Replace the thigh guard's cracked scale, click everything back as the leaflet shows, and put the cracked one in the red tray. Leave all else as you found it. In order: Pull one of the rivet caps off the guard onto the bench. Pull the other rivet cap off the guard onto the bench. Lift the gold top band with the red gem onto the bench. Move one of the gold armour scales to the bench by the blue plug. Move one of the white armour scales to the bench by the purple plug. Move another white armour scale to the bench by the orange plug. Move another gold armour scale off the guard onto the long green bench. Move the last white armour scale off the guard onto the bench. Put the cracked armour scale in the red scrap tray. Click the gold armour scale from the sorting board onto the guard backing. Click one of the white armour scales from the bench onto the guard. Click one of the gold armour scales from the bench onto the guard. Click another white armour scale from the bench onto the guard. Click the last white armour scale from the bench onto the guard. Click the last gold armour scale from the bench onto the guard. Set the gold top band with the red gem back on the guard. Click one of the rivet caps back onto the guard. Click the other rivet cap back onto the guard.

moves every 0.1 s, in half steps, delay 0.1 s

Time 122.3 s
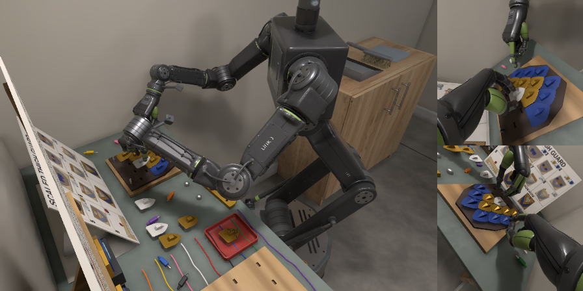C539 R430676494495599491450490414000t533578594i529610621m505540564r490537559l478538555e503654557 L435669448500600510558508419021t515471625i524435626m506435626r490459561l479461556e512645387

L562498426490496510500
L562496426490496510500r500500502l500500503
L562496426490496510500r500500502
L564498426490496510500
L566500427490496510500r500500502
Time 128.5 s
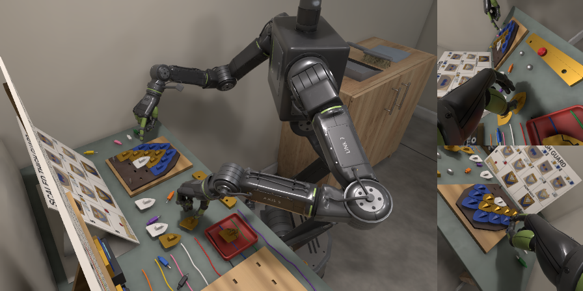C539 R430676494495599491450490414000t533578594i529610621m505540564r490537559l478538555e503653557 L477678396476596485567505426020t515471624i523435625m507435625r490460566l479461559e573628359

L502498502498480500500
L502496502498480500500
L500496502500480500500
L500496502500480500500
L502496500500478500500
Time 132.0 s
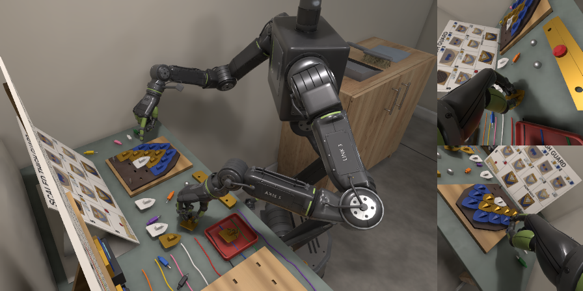C539 R430676494495599491450490414000t533578594i529610621m505540564r490537559l478538555e503653557 L476682394483596477587504452009t515467624i524445626m507441625r490460566l479461559e574639365

Lt501493498r500500497l501500498
L502496502i499503499
L502490502t501494498i499504498m499503499r500500497l501500497
L501472504t501493499i499505498r500500497
L503452507t501493498i499505498m499504498r500500497l500500497
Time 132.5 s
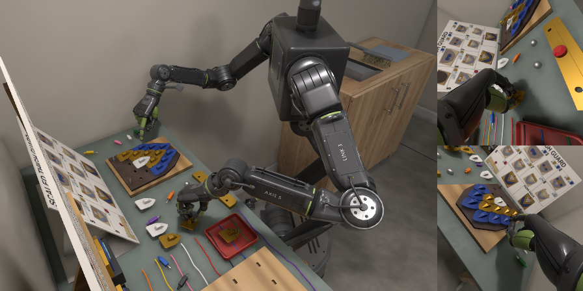C539 R430676494495599491450490414000t533578594i529610621m505540564r490537559l478538555e503653557 L476681394483596477587504452005t515464624i523445625m506443625r490460563l479461557e574638364

L497434512t500495498m500502499r500500497
L487430520t500495498i500503499m500502499r500500497l500499498
L504518499t499501502i501502501m501501502r500500506l500500505
hold
Lt500501502m500502502
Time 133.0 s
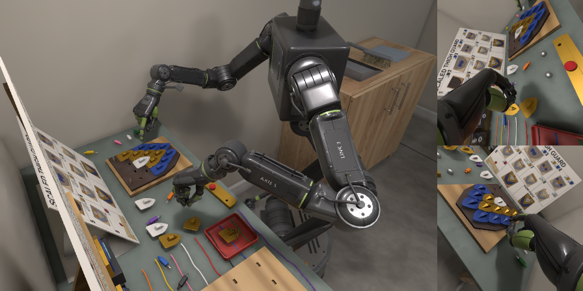C539 R430676494495599491450490414000t533578594i529610621m505540564r490537559l478538555e503653557 L476676395484596477587503452000t515459623i524448625m506447624r491460562l479461557e573637363

Lt500498500i500501500m500501500
Lt501495499i499503499m500502499r499499500
L502500502t501495498m500502498r500500499l500500499
L505510505t500500499i500498500m500498500r500500499
L508516510t500508500i501493500m500491501l500500499
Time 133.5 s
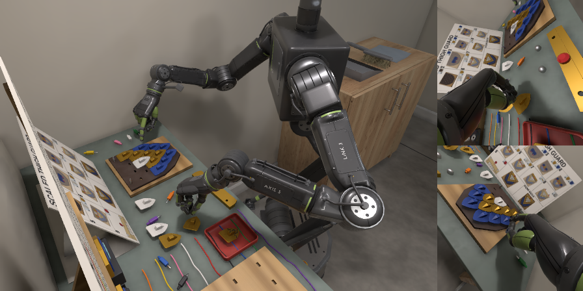C539 R430676494495599491450490414000t533578594i529610621m505540564r490537559l478538555e503653557 L476676395483596477587504451000t515459624i524450625m506449625r490460566l479461559e573637363

L506510508t500512501i501487501m500488501r500500501l500500501
L503502503i500487500m500490500
Li499492500
hold
hold
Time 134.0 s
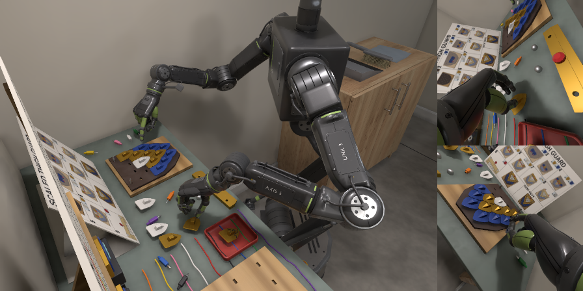C539 R430676494495599491450490414000t533578594i529610621m505540564r490537559l478538555e503653557 L477678396483596477587504451020t515471625i523436625m506436625r490460566l478461560e574638364

L502498502
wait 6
L502496502500494502500
L502496500502488502500
L504496501502484500500
L504496499500482500500
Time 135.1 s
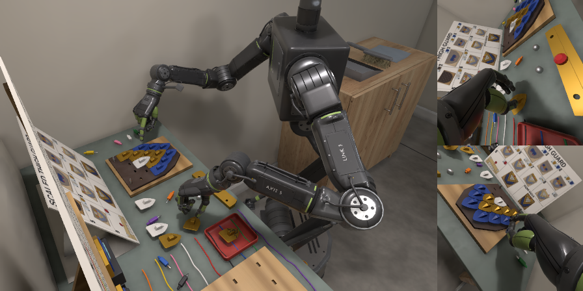C539 R430676494495599491450490414000t533578594i529610621m505540564r490537559l478538555e503653557 L477678396483596477590505457020t515471625i523436625m506436625r490460566l478461560e575641366

L502496500500482500500
L502496500500484500500
L504496501500486500500
L504498501500488500500
hold
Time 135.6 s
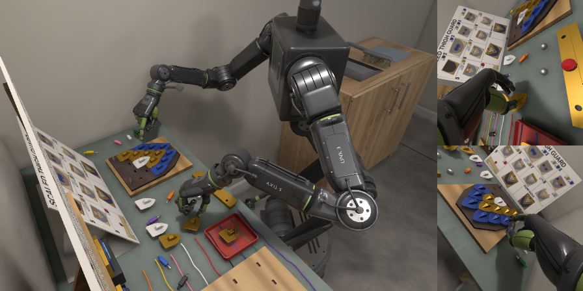C539 R430676494495599491450490414000t533578594i529610621m505540564r490537559l478538555e503653557 L477678395487596475596505471020t515471625i523436625m506436625r490460566l479461560e574646369

L502500500
hold
L504498501
hold
hold
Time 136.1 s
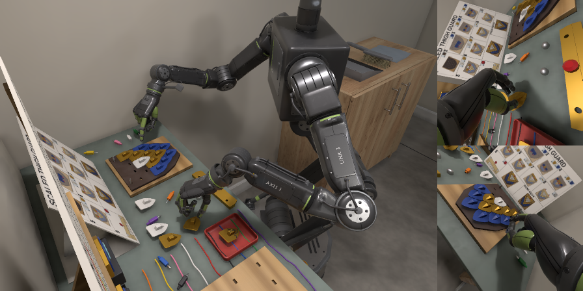C539 R430676494495599491450490414000t533578594i529610621m505540564r490537559l478538555e503653557 L478678395488596475596505473020t515471625i523436625m506436625r490460566l479461560e575646369

hold
L500506498498496500500
L499514494496494499500
L499514494498496500500
L499512494
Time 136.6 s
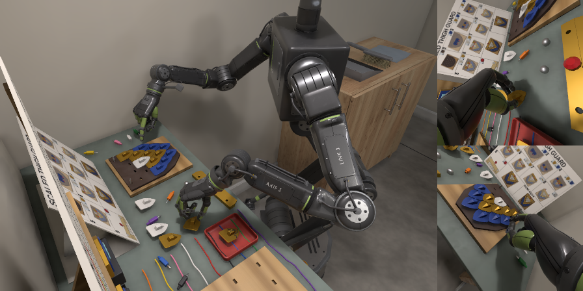C539 R430676494495599491450490414000t533578594i529610621m505540564r490537559l478538555e503653557 L477681394489596473597504475020t515471625i523436625m506436625r490460566l479461560e574647370

L501508496
hold
hold
Lt500493499i500505500m500505500
hold
Li500505500
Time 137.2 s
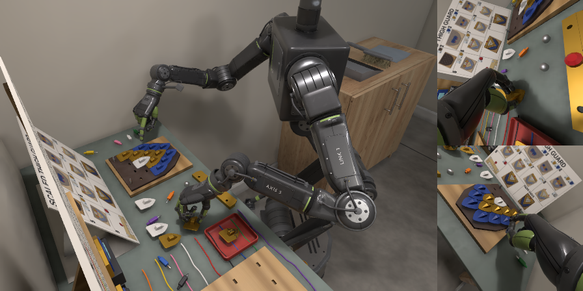C539 R430676494495599491450490414000t533578594i529610621m505540564r490537559l478538555e503653557 L477682393489596473597504475012t515466624i523439626m506439625r490460566l479461560e575647371

Lt500496500i500506500m500505500
Li500506500m500505500
Lt500501500i500502500m499500500
Lt500496498i500502499m500501499r500500499l500500499
Lt501490496i499503498m500502498r500500497l501500497
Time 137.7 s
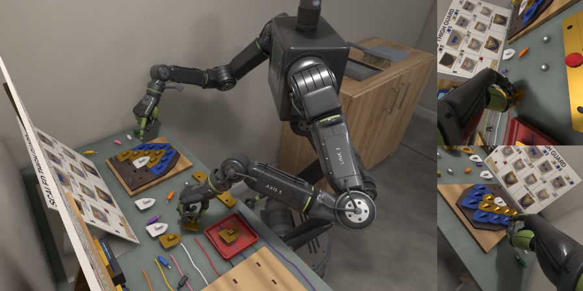C539 R430676494495599491450490414000t533578594i529610621m505540564r490537559l478538555e503653557 L477682393489596473597505475008t515466625i524443626m506442626r490460566l478461560e575647370

Lt501487496i499505498m500505498
Lt501489497i499505498r500500497
Li499506498m499506498r500500497l501500497
hold
Lr500500497
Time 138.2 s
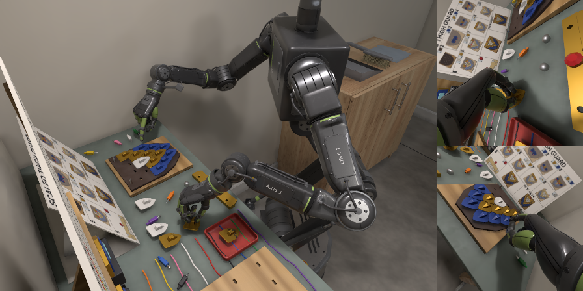C539 R430676494495599491450490414000t533578594i529610621m505540564r490537559l478538555e503653557 L477682393489596473597504475005t515463624i524443626m506443625r491460562l479461555e575647371

Lr500500497l500500498
L503494505
L503488505m500505498r500499497l500500498
L503472505
L501454504t502489496i498507497l500499498
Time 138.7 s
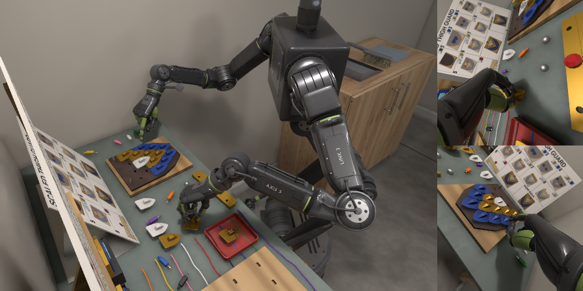C539 R430676494495599491450490414000t533578594i529610621m505540564r490537559l478538555e503653557 L478680394489596473597504476004t515462624i524443625m506444625r491460558l479461553e574647370

L495436511
L483430523502504500500t500493498i500503499m500506497r499499499
L461450545509516496500m500505497l500499499
L442476565514528491500r499499499
L435490578516532491500r500498499l500499500e399510510
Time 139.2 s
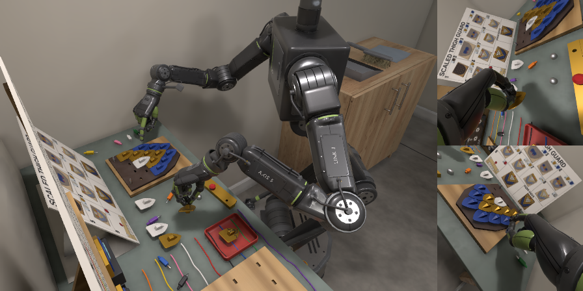C539 R430676494495599491450490414000t533578594i529610621m505540564r490537559l478538555e503653557 L470667403489597480594503465000t515457623i523448624m506445624r490459556l478459551e558643365

L434494584518530492500l500499500e401526529
L436496586518530492500e403528542
L434498586518530492500
L434498586518530494500
L432498583518530494500
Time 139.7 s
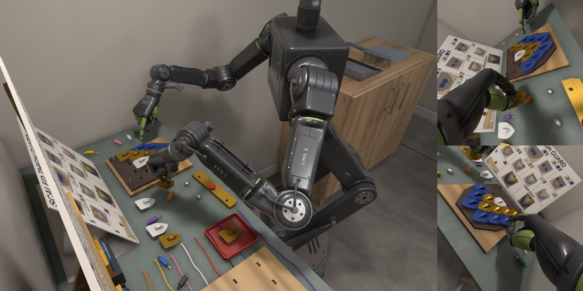C539 R430676494495599491450490414000t533578594i529610621m505540564r490537559l478538555e503653557 L453666423494600496582503443000t515458623i523448624m506445624r490457556l478458551e531649376

L433498581518530492500
L437500580518530494500
L448508568515526495500
L462516551511520496500
L479528530507510497500
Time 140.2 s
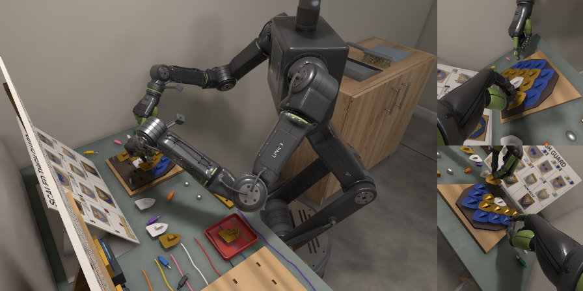C539 R430676494495599491450490414000t533578594i529610621m505540564r490537559l478538555e503654557 L437668443502599512565507424000t515458623i523448624m506445624r490457556l478458551e512649391

L493536515
L499524504
L502508500500500502500
hold
L502500500
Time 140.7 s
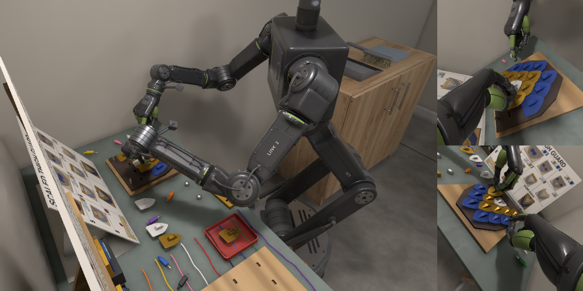C539 R430676494495599491450490414000t533578594i529610621m505540564r490537559l478538555e503654557 L435674446503599513563508422000t515458623i523448624m506445624r490457556l478458551e512650393

hold
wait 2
L502498500
L502500500
L502502500
hold
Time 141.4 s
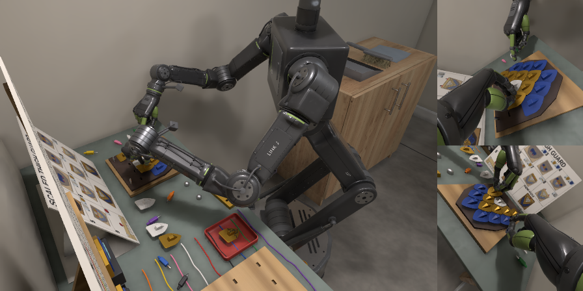C539 R430676494495599491450490414000t533578594i529610621m505540564r490537559l478538555e503654557 L435674446503599513563509423000t515458623i523448624m506445624r490457556l478458551e513650393

Lt501499499i500498500m500500499r500501502l500501501
Lt500508501i500492501m500494501r500501503l501501503
Lt500514501i501487501m500490501r500502508l501503506
Lt500514502i500489501r500501505l501502507
Li500493501
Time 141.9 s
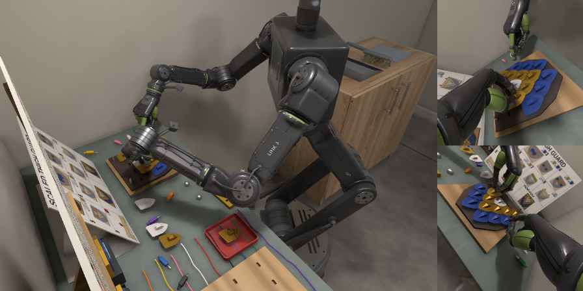C539 R430676494495599491450490414000t533578594i529610621m505540564r490537559l478538555e503654557 L435674446503599513563509423017t515469624i524437625m506436625r490459562l479461556e513650393

Lr500500502
Ll500500502
Lr500500502l500500501
L502496500r500500502
L502494500
L502492500r500501501
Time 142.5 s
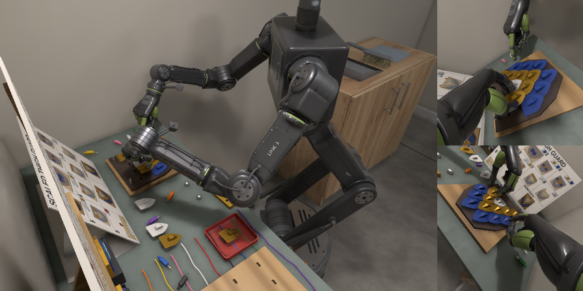C539 R430676494495599491450490414000t533578594i529610621m505540564r490537559l478538555e503654557 L435674446503599513563508423023t515472624i524434626m506435625r490459565l479461560e512650393

hold
L502494500
L502496500
hold
hold
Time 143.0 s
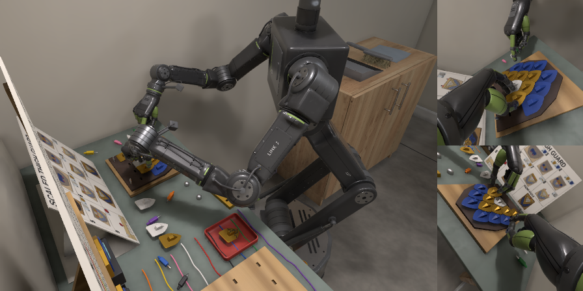C539 R430676494495599491450490414000t533578594i529610621m505540564r490537559l478538555e503654557 L435673446503599513563509423023t515472624i524434626m506435625r490460566l479461560e512650393

hold
L503500505490498508500t500499500i500501500
L505500507482498514500
L506504508480498516500
L505506505482498514500
L502508502490498510500
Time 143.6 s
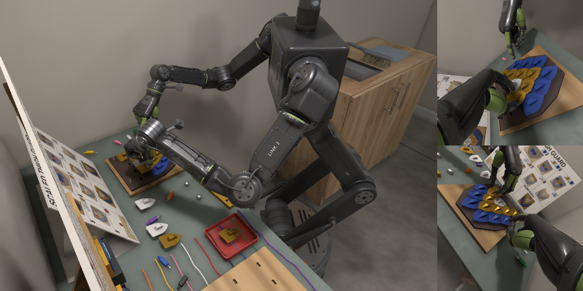C539 R430676494495599491450490414000t533578594i529610621m505540564r490537559l478538555e503654557 L435675447491600499563505423022t515472624i524435626m506435625r490460566l479461560e514651392

L500508500
L502506500
L502502500
hold
L502498500
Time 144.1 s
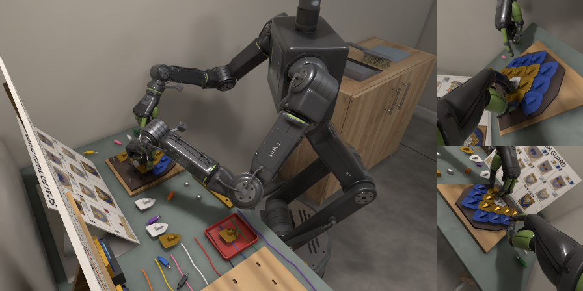C539 R430676494495599491450490414000t533578594i529610621m505540564r490537559l478538555e503654557 L435676446491600498564505423022t515471624i524435626m506435625r490460566l479461560e515652392

hold
hold
hold
Lt500499500i500501500
L504498501t500495499i500503499m500502499r500500499l500500499
Lt500496500i500505500m500504500r499500500l501500500
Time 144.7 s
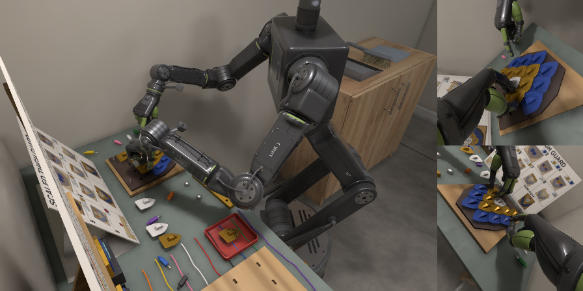C539 R430676494495599491450490414000t533578594i529610621m505540564r490537559l478538555e503654557 L435677446491600499563505423021t516471624i524435626m506435625r490460566l479461560e515652392

Lt499496500i500505500
Lt499497500i500504500m500504500r500500501
Lt500496500i500505500m500504500
Lt500496500i500505500m500504500
Lt500496500i500505500m500504500
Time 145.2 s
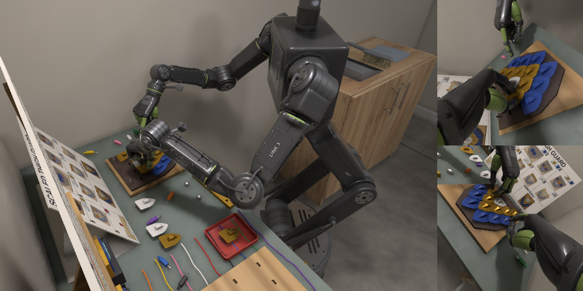C539 R430676494495599491450490414000t533578594i529610621m505540564r490537559l478538555e503654557 L435677446491600499564505423009t515465624i524442626m506440625r490460566l479461560e515652392

Lt500500499i500501500m500499500
Lt501495498i499503499m500501499r500500499l500500499
Lt501490497i499505498m500503498r500500497l500500498
Lt502487496i498506497m500506497l500500497
Lm500505498r500500497
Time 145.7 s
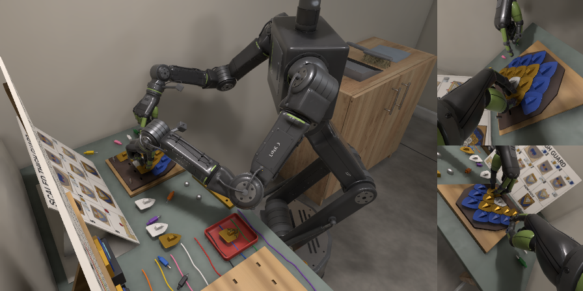C539 R430676494495599491450490414000t533578594i529610621m505540564r490537559l478538555e503654557 L435677446491600499564505423007t515464624i524444626m506441625r490460564l479461558e515652392

Li498506497r500500497l501499497
Li499507498r500500497
L504494501r500500497l501499498
L504490501500500498500r500500497l500500498
L502490500503500495500
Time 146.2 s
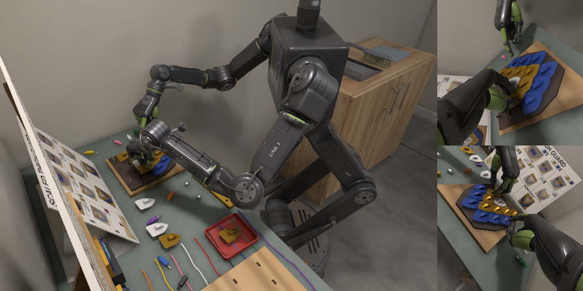C539 R430676494495599491450490414000t533578594i529610621m505540564r490537559l478538555e503654557 L435676446491600499563505423006t515463624i524444626m506441625r490460560l479460555e515651392

L500492500508498492500r500499497l500500498
L500494498511498488500
L499492496512498484500
L499492496512498484500r499499499l500499499
L498492498511498486500
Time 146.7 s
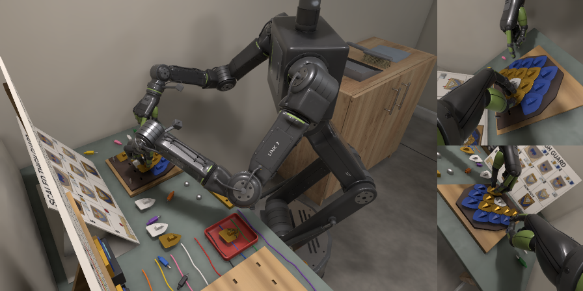C539 R430676494495599491450490414000t533578594i529610621m505540564r490537559l478538555e503654557 L435674446502600507565504424006t515463624i524444626m506442625r491459557l479460552e512650393

L500494498511498488500
L500494498508498490500r500498499l500499499
L502496498506498493500
L502498500
hold
